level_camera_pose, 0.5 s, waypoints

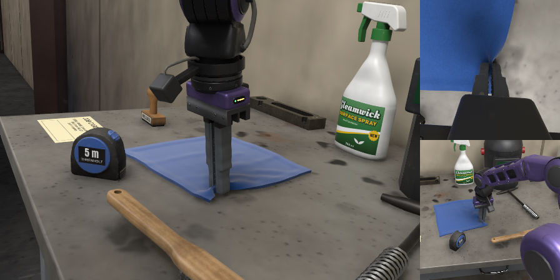R 31 234 545, 11 99 9, 63 1 -78, 4. Camera 249, 2 30 95, 100 -8 0
R508558386511599509563501422004

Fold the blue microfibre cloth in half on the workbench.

R507558387510599509563501422000
